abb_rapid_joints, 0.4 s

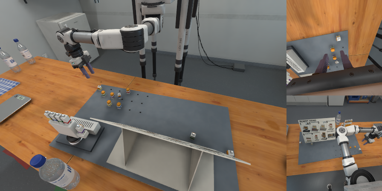R joints -13 97 91 106 -99 -99 -10, 608 -271 163, -3 19 -98, -99 -13 0, 38. Torso joints 609. Base. Camera 1057 318 591, -63 -34 -70, -41 91 -8
MoveAbsJ [-13.2,97.0,90.5,106.0,-98.9,-98.7,-10.3], vmax, fine, tool0;
g_MoveTo 38.0;
Set_torso [609.2];
Set_base [0.0,0.0,0.0];

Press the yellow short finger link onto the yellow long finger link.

MoveAbsJ [-9.8,92.6,97.8,107.8,-94.1,-95.0,-15.2], vmax, fine, tool0;
Set_torso [605.2];
